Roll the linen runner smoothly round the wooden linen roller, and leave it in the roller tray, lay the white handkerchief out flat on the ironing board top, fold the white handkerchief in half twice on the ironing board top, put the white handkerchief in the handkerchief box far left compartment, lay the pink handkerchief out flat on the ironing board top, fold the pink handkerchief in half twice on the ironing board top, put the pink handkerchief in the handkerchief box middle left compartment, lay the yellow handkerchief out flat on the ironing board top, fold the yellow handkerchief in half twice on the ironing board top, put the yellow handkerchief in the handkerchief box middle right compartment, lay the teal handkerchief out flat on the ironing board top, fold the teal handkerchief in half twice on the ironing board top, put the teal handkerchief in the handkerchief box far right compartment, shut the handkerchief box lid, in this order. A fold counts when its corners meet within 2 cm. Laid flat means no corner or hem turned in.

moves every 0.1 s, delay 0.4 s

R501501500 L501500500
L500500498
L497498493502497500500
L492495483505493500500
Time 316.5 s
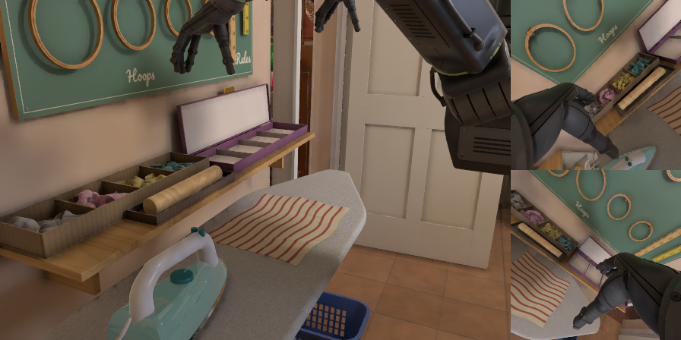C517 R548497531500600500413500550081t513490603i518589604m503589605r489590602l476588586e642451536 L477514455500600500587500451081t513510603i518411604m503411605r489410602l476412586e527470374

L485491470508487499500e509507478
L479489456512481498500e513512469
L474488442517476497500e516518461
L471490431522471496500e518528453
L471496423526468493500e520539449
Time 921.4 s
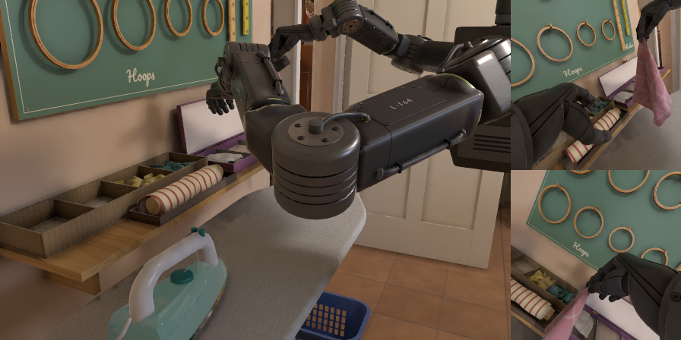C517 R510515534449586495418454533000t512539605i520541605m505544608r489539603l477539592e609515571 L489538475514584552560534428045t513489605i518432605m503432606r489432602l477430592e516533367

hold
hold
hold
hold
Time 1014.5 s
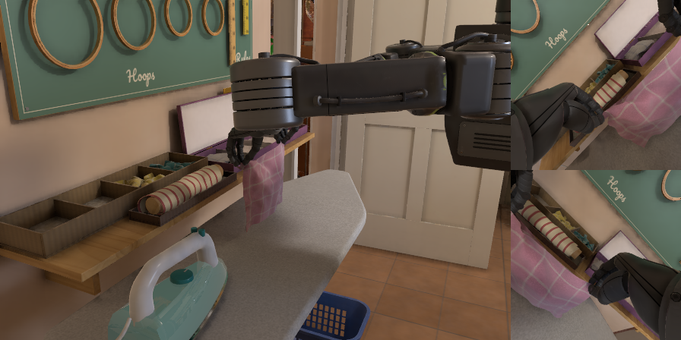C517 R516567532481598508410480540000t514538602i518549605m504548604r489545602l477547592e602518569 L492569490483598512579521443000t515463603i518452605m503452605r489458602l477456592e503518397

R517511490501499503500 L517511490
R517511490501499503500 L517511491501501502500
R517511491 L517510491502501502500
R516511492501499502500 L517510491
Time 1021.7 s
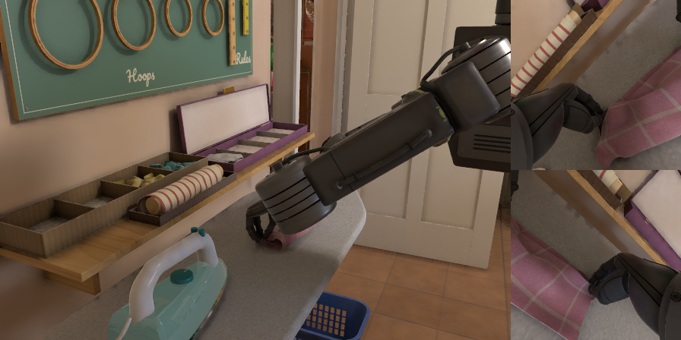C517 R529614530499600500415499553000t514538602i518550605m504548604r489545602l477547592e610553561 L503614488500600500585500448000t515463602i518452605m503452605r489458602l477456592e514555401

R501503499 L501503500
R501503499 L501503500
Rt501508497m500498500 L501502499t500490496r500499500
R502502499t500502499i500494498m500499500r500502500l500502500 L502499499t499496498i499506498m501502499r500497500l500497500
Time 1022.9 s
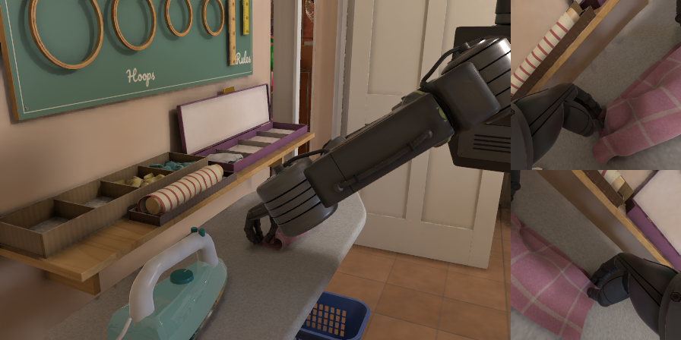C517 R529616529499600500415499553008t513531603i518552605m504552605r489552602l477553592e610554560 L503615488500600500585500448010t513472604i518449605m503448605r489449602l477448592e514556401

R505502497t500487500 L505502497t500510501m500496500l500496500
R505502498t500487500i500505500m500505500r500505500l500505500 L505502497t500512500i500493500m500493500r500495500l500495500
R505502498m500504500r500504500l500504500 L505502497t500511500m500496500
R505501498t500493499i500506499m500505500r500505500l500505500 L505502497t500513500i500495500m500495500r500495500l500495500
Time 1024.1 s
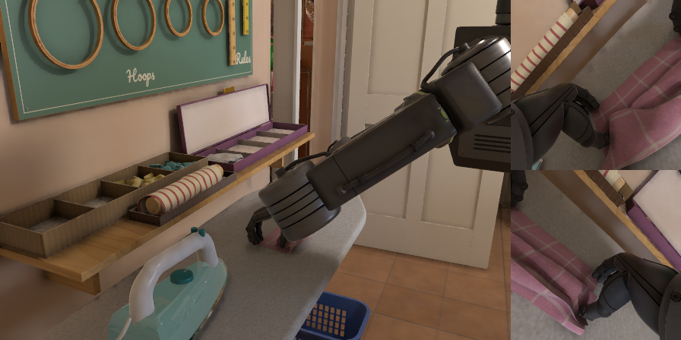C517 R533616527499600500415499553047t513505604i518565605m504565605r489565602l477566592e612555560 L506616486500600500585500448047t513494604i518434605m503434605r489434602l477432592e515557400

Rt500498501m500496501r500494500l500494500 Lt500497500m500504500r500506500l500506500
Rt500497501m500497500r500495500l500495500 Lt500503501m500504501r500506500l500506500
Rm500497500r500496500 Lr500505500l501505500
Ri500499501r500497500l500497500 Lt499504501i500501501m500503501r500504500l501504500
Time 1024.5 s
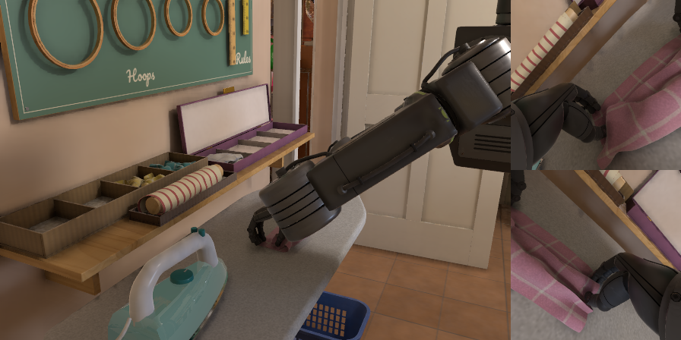C517 R533616527499600500415499553018t513525603i518553604m504558604r489557602l477558592e612555560 L507616486501600500585500448025t513477603i518441604m503438604r489439602l476437592e515557400

Rt499497501 Li500500501
Rr500498500l500498500 Lt500503501r500502500l500502500
Rt499498501i500499500m500498501r500498500l500498500 Lm500503500r500502500l500502500
Ri500498500r500498500
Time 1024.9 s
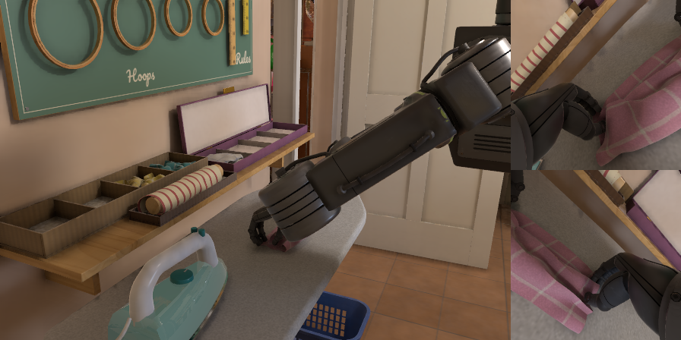C517 R533616527499600500415499553017t513524603i518552604m504554605r489550602l477552592e612555560 L506616486500600500585500448018t513474603i518445604m503441605r489445602l477444592e515557400

Rm500498500r500498500l500498500 Li500501500
Rt500499500i500498500m500498500r500498500l500498500 Lr500501500l500501500
R501501500i500499500r500499500l500499500 L501501499i500500501
R501498500t500497500i500504500m500504500r500506501l500506501 L502497498t500504500i500497500m500497500r500495500l499495500
R501494500500500499500t500498501i500505500m500505500r500509500l500508500 L502494498t500505501i500495500m500496500r500491500l500491500
R502490500t500493501i500512500m500511500r501512500l501514500 L502490497t499507501i500493500m500493500r500488500l500490500
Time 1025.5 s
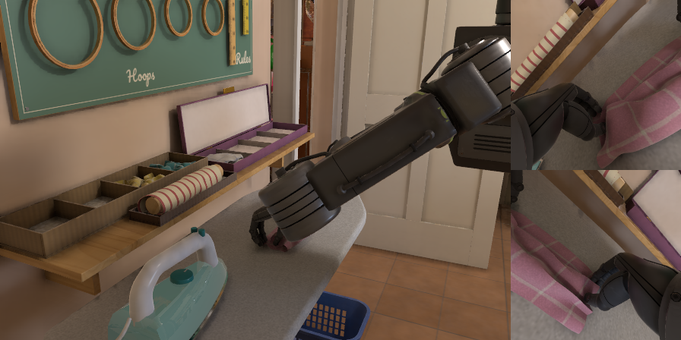C517 R533616527499600500415499553015t513523604i518551605m504551605r489546602l476548592e612555561 L506616486500600500585500448019t513476604i517445605m503444605r489449602l477448592e515557400

R503487500500499500500m500509500 L501487497500500502500l500491500
R504485501501498503500t500496500r500510500l501509500 L501484496501501504500t500503500
R506482501503496505500 L501482495503502505500
R510480502504495507500 L503480492504503506500i500499500
R514478502504495508500 L505478489505503507500
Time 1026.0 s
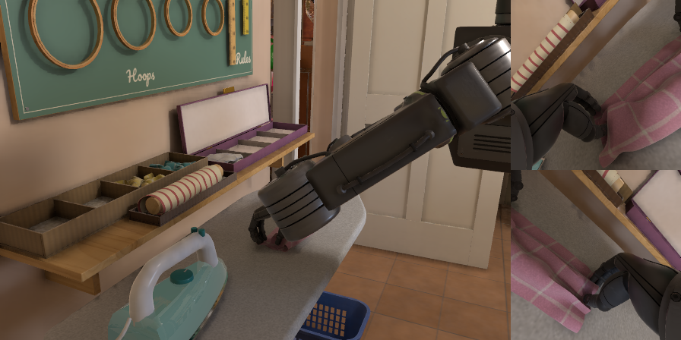C517 R533615528500600500415500553023t513520605i518556605m504556605r489553602l476555592e612554561 L507614486500600500585500448028t513481604i518441605m503441605r489442602l477440592e515557399

R518476503504495508500 L508476485505503507500
R518478503503495507500 L509478486504503507500
R513485502 L507484489
L504492494
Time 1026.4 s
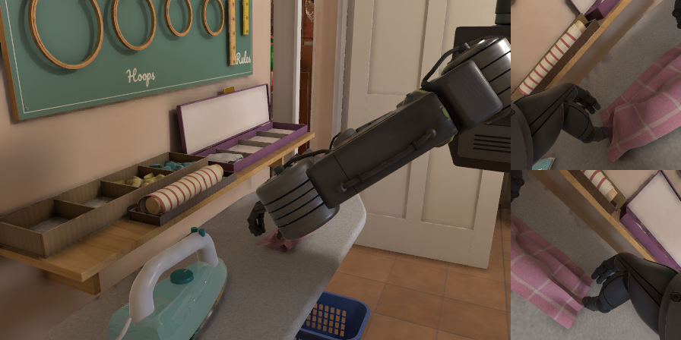C517 R534609528496600502414496550034t513517605i518563605m504563605r489563602l477564592e614552563 L507609485496600502584505446034t513484605i518438605m503437605r489437602l476435592e514555397

R503498500 Le498496498
R502500500501500500500
hold
hold
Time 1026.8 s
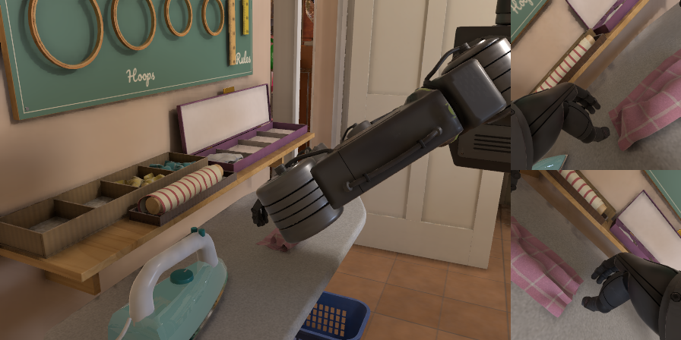C517 R539602529488599505412487545034t513516605i518563605m504563605r489563602l477564592e621549566 L509602481489599507582513444034t513484604i518437606m503437605r489437602l476435592e514553391

hold
R491501485500497500500i500499500r500499500e485502496 L499497493502504498500i500501500m500501500l500501500
R482502472499494499500t500501500m500499500e472507491 L496493487505508496500t500499500r500501500
R474503462499492498500e462509486 L493488481506511494500
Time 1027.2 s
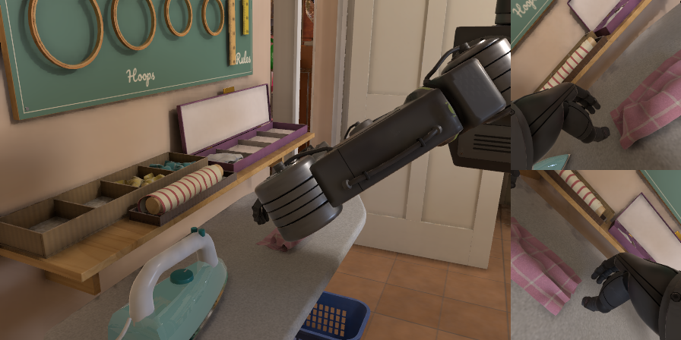C517 R539602529488599506412486545034t513516605i518563605m504563605r489563602l477564592e622549566 L509601480488599508582514444034t513484604i518437606m503437605r489437602l476435592e514552390

R471503460499491498500r500498500e461510484 L492487479507513493500i500501500l500501500
R472504464500490498500i500499500m500499500l499499499 L492486480507513493500t500495499i500503499m500501499r500501500
R473504468500490498500l499500499 L493487481508513493500t500499500i500501500m500501500l500502500
R476506471499490498500t500506499i500497499m500499499l500499500 L493487482508513493500t500495500i500503500m500501500
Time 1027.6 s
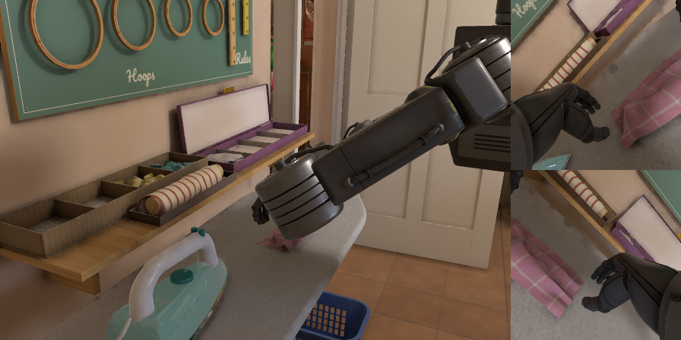C517 R537602527488599506411486543033t513516605i518562605m504563605r489563602l477564592e619550565 L509600479490599509580514442033t513484604i518438605m503438605r489437602l476436592e513551388

R479506473499490498500t500501500i500499500m499500500r500499500l500499500 L493488482508513493500t500500501i500500501r500501500
R482507475499490498500t500505499i500497500m500499500 L494489483507513493500t500496500i500502500m500501500
R484507477499490498500t500499500i500500501l500499500 L494490485507513493500t500502500i500499500
R486509480499492498500 L495491486506512493500
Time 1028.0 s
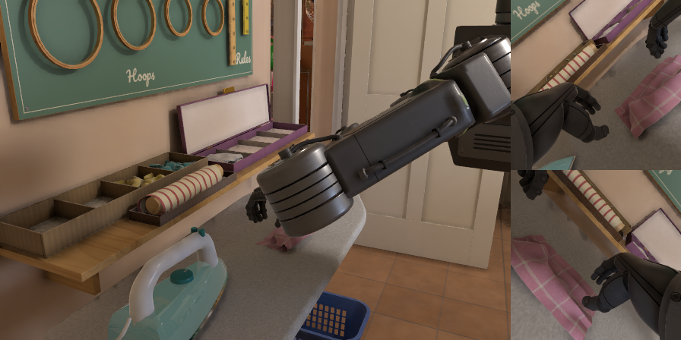C517 R529603515490599504406489534031t513517605i518561605m504561605r489561602l477563591e607552560 L506596473499599517572513432029t513481604i518440605m503439605r489439602l476437592e514543376

R488510483499494498500i500501500e483501490 L495492487506510493500i500499500
R490512485499496498500 L495493487505509492500t500501500
R491513486499496498500 L495493488505508492500
R492514488500497498500 L495494489505508492500
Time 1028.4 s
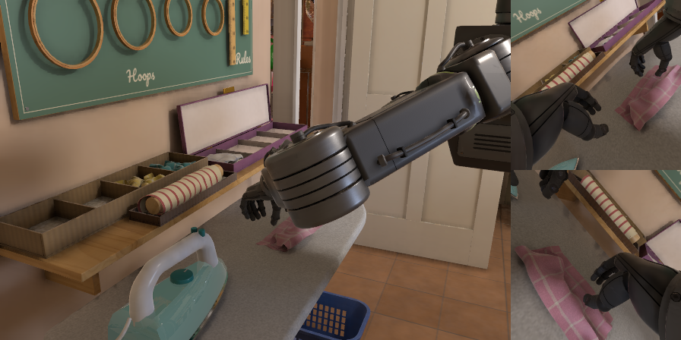C517 R522605507492600502403492524026t513521604i518559605m503560605r489560602l477562592e600554556 L504593468509597524563513424026t513479605i518441605m503440605r489439602l476438592e517536367

R492514490500496498500 L495495490505508493500
R495516493500497498500 L495496490504508493500
R497516494499497498500 L496496492504508494500e499490499
R499513496 L498497494
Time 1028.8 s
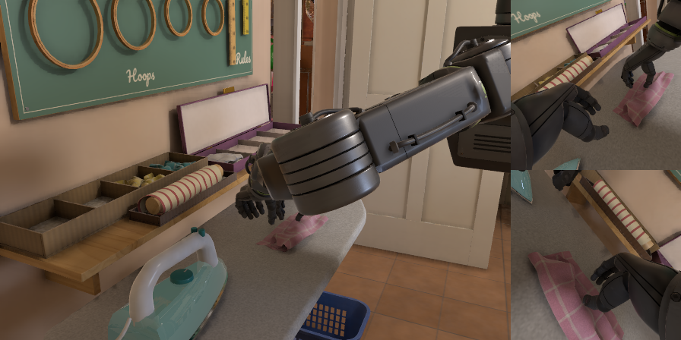C517 R519608502495600501402495518028t513520604i518560605m504560605r489560602l477562592e595555553 L503590465519594528556512418029t513481605i518440605m503440605r489439602l476438592e518531362

L499498497502503497500
R501504499500499500500
hold
hold
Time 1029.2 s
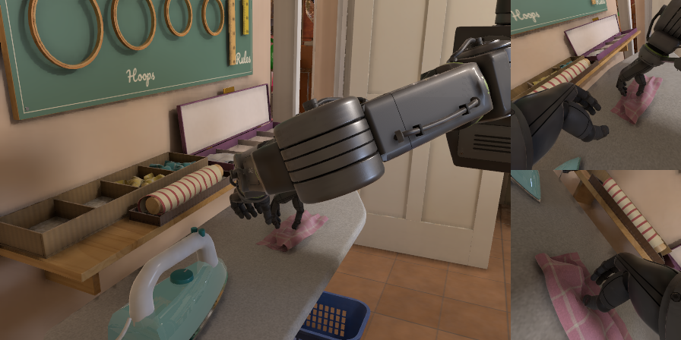C517 R516613499498600501401498515028t513520604i518560605m504560605r489560602l477562592e593557550 L501588461530591530549512414029t513481605i518440605m503440605r489439602l476438592e518526361

hold
hold
R501500500
hold
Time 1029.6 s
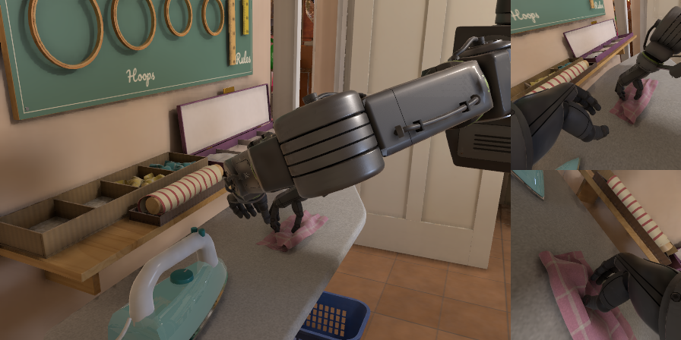C517 R516615499498600500401498514028t513520604i518560605m504560605r489560602l477562592e593557549 L501588461532590530548513413029t513481605i518440605m503440605r489439602l476438592e518526361

R501500501
R501500501
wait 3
R502502500
R504504501
R504505501
R503505500
hold
R501503500
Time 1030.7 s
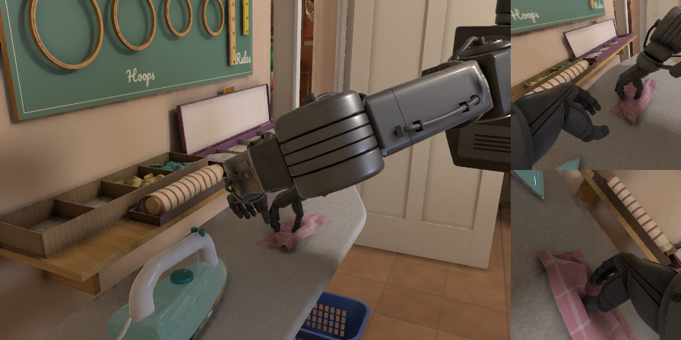C517 R516615499498600500401498513028t513520604i518560605m504560605r489560602l477562592e593557550 L501588461532590530548512413029t513481605i518440605m503440605r489439602l476438592e518526361

R501503500
Rt500502500i500497500m500498500r500498500l500497500
R500502500t500503500i500498500m500499500r500494500l500494500
R499502500t500507499i500495499m500498500
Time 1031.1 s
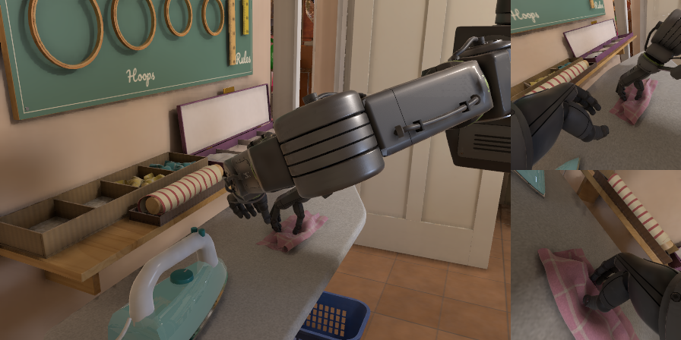C517 R517616499498600500401498513028t513520604i518560605m504560605r489560602l477562592e593557550 L501588461532590530548512413029t513481605i518440605m503440605r489439602l476438592e518526361

R498502500t500503500i500497500m500496500r500497500l500498500
R497502501i500498500m500499500r500497500l500497500
R497502501m500499500l500498500
R497502501t500504500i500495500m500495500r500496500l500496500
R497501500m500495500
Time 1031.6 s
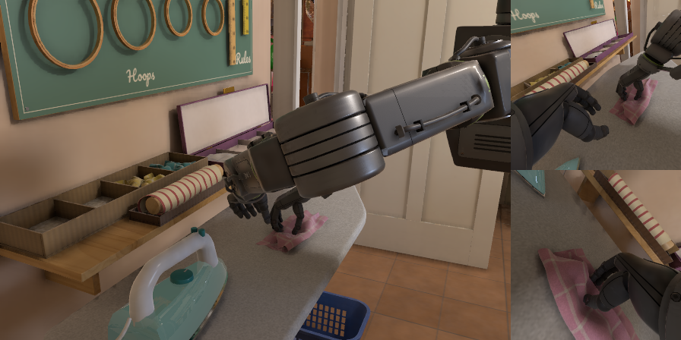C517 R517616499498600500401498513023t513522604i518556605m504558605r489555602l477557592e593557549 L501588461532590530548512413029t513481605i518440605m503440605r489439602l476438592e518526361

R496501500t500505500i500495500m500495500r500496500l500496500
R496502501t500505500i500496500m500495500
R496502501t500505500i500495500m500495500r500495500l500495500
R497501501t500506500i500494500m500495500r500494500l500495500
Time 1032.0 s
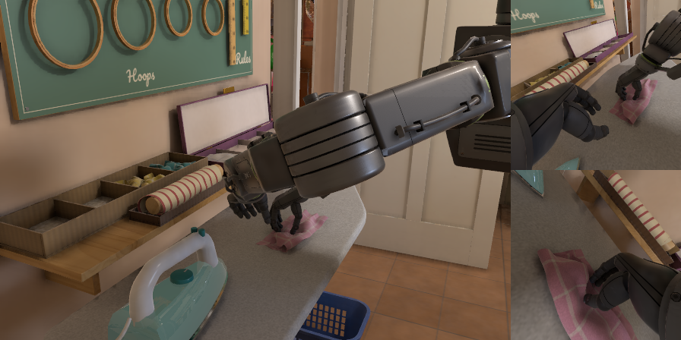C517 R516616500498600500401498513019t513522604i518553605m504554605r489552602l477554592e593557549 L501588461532590530548512413029t513481605i518440605m503440605r489439602l476438592e518526361

R497502501t500507500i500494500m500495500r500494500l500495500
Rt500507499i500494499m500495500r500494500l501494500
Rt500508499i500493498m500495500r500494499l501494500
R500501500t501503499m500495500l500495500
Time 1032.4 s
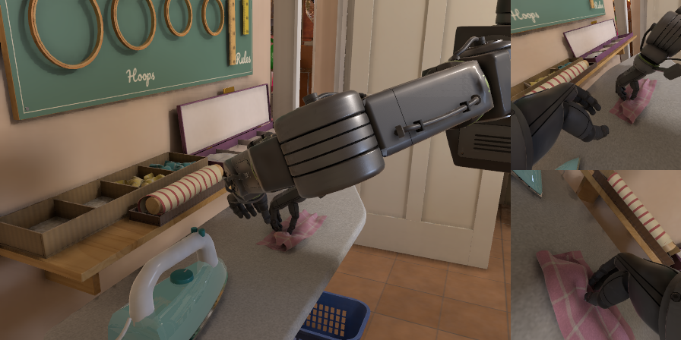C517 R514616500498600500401498513011t512525605i518548606m504548605r489547603l476549592e592557549 L501588461532590530548512413029t513481605i518440605m503440605r489439602l476438592e518526361

Rm500495500
Rt501509498i499496499m500499499r500499500
Rt501515496i499494498m500499498
Rt502520493i499491496m500498497
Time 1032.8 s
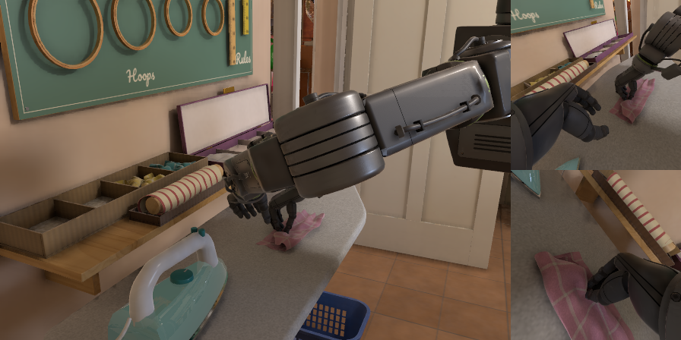C517 R514616500498600500401498513002t512529605i518543606m504542606r489540602l477542592e592557548 L501588461532590530548512413029t513481605i518440605m503440605r489439602l476438592e518526361

Rm500496498
Ri499491496
hold
hold
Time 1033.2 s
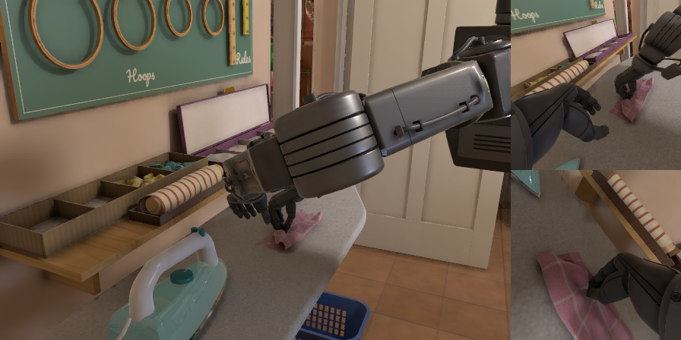C517 R513616500498600500401498514000t512532605i518542605m504541605r489538602l476540592e592557548 L501588461532590530548512413029t513481605i518440605m503440605r489439602l476438592e518526361

R502497500
R502494501
R502491500
R502490500
R503490499
R503490499
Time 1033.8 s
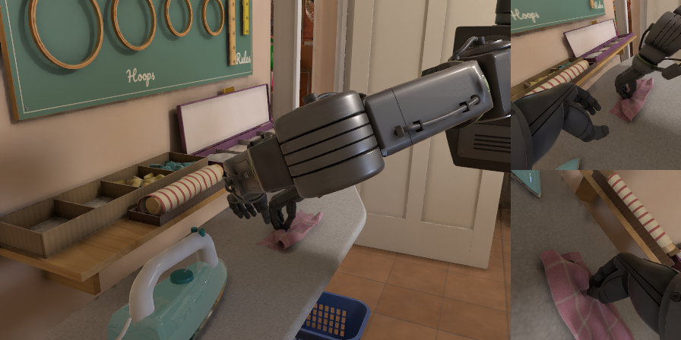C517 R514615500498600500401498513000t512533604i519542605m503541605r489538602l476540592e592557548 L501588461532590530548512413029t513481605i518440605m503440605r489439602l476438592e518526361

R503492499
hold
hold
hold
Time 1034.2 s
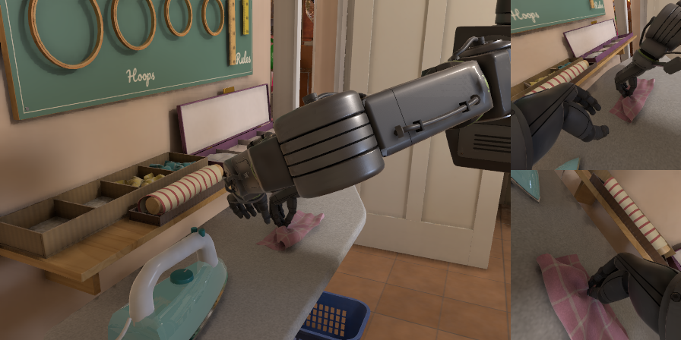C517 R514612500498600500401498513000t512533604i519542605m503541605r489538602l476540592e592556549 L501588461532590530548512413029t513481605i518440605m503440605r489439602l476438592e518526361

hold
R503495499
R505489498500499501500
R507484498500499502500
R508482497500498503500
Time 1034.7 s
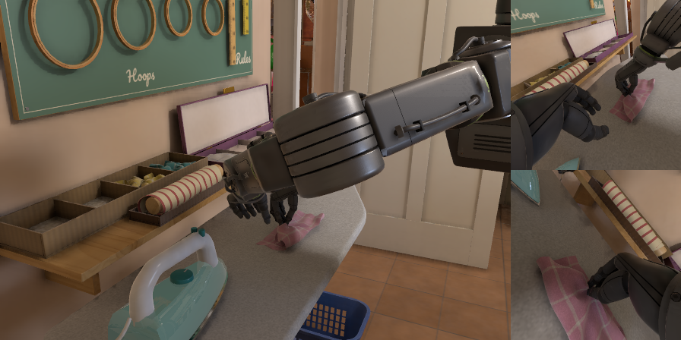C517 R515610500498600500401498513000t512533604i519542605m503541605r489538602l476540592e592555550 L501588461532590530548512413029t513481605i518440605m503440605r489439602l476438592e518526361

R509481497
R509481497500498502500
R508481498500499502500
R507481498500498502500e501491507
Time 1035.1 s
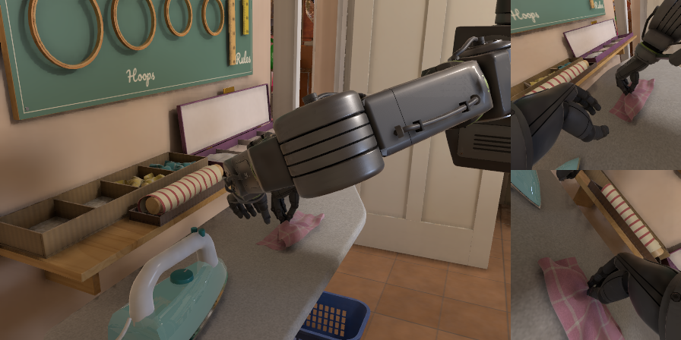C517 R515608499497600500401497513000t512533604i519542605m503541605r489538602l476540592e592555551 L501588461532590530548512413029t513481605i518440605m503440605r489439602l476438592e518526361

R507481498500499502500e500491507
R507481497500498502500e500491506
R507481496500499502500e501492505
R507482496500498502500
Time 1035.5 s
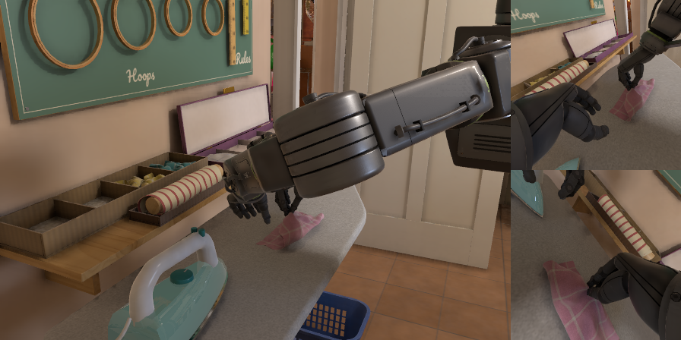C517 R518602498495600500401495511000t512533604i519542605m503541605r489538602l476540592e594553553 L501588461532590530548512413029t513481605i518440605m503440605r489439602l476438592e518526361

R506487498
R504492499
hold
hold
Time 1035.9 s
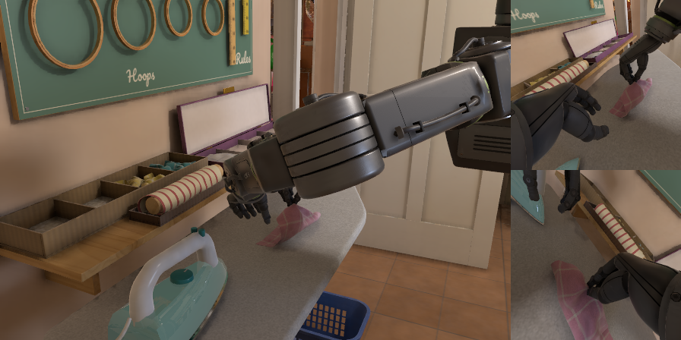C517 R519596498492600500401492510000t512533604i519542605m503541605r489538602l476540592e594551555 L501588461532590530547512413029t513481605i518440605m503440605r489439602l476438592e518526361

hold
hold
R501501500
R501500500
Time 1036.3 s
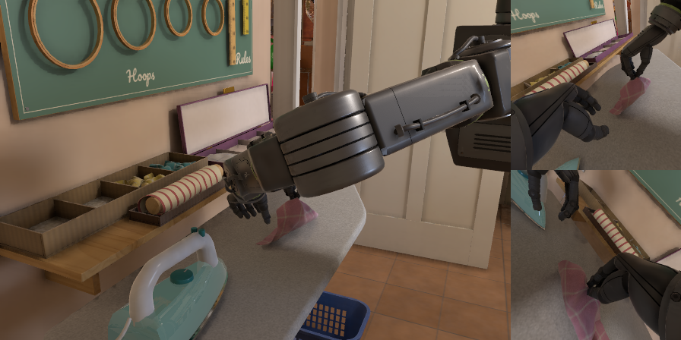C517 R520592497491600500401491508000t512533604i519542605m503541605r489538602l476540592e594549556 L501588461532590530548512413029t513481605i518440605m503440605r489439602l476438592e518526361

R500493501500500501500 L501499499501500499500
R500484502 L501497499501500498500
R499475504500499502500 L501496498502500496500
R498470506e496479509 L501496497502500496500
R498469507500498502500e495471511 L501496497502499495500
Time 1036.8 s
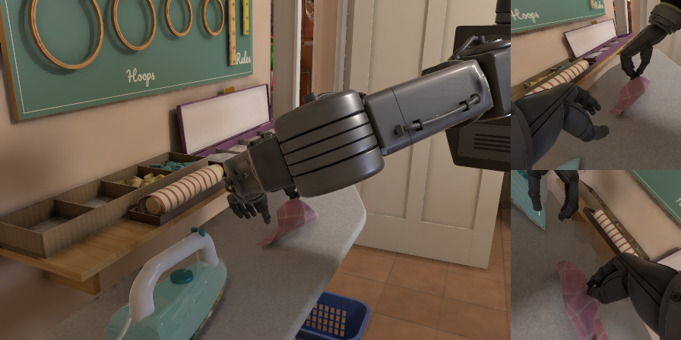C517 R520592497491600500401491508000t512533604i519542605m503541605r489538602l476540592e594549556 L501588461532590530548512413029t513481605i518440605m503440605r489439602l476438592e518526361

R497470507501498502500e495469511 L500496497501499495500
R497470507501498502500e496469510 L500495498501499495500
R497470506e496468509 L501495498501500495500
R496470506500498502500e497469508 L501494498502500495500
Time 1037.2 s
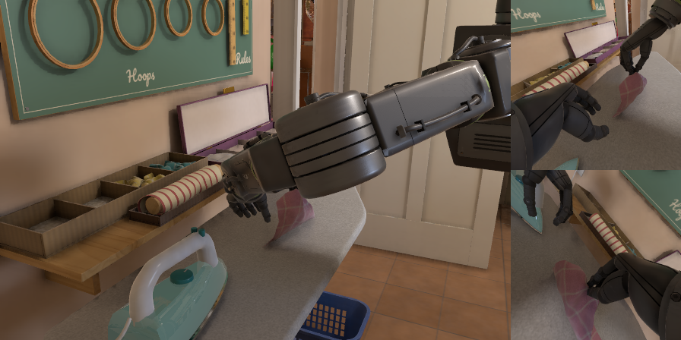C517 R520586498490599500401490508000t512533604i519542605m503541605r489538602l476540592e594546557 L501587460535588532548512413029t513481605i518440605m503440605r489439602l476438592e518526360

R496470505 L501494498502500495500
R495469506500498502500 L502495499502499495500
R495469507 L502494499501499495500
R495469508500498502500 L502494500501499495500
